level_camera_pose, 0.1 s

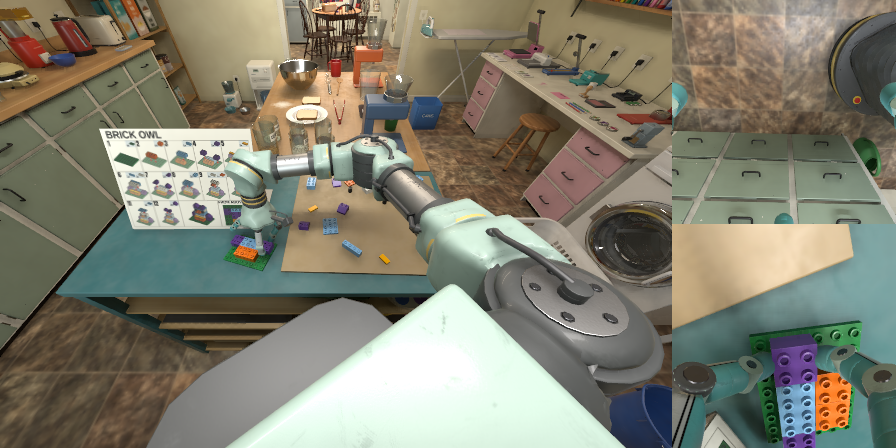R -207 543 381, -5 99 -13, -78 -12 -61, 88, tips 0 -15 146, 24 19 150, -95 55 129. L -538 343 -20, 0 100 0, 85 0 53, 142, tips 0 82 147, 71 -41 147, -71 -41 147. Base. Head -32 50. Camera 1438, 0 77 64, 100 0 0
R448636345495599487422488439088t500500500i500500500m500500500 L365586245500600500585500553142t500500500i500500500m500500500 B500500500 E500500

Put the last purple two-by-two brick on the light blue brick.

R448636345495599487422488439073t500510496i489486495
